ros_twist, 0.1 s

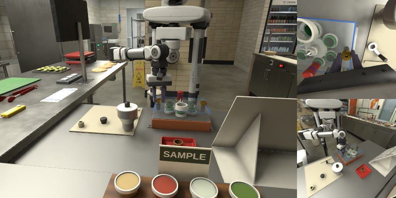R 673 78 106, 0 0 -100, 55 -83 0, 28. Base. Camera 1449 338 418, -87 -35 -36, -38 93 1

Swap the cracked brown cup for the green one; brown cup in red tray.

twist: {linear: {x: 0.000, y: 0.001, z: 0.000}, angular: {x: -0.08, y: -0.02, z: -2.16}}
gripper: {position: 0.019}
cmd_vel: {linear: {x: 0.000, y: 0.000}, angular: {z: 0.00}}
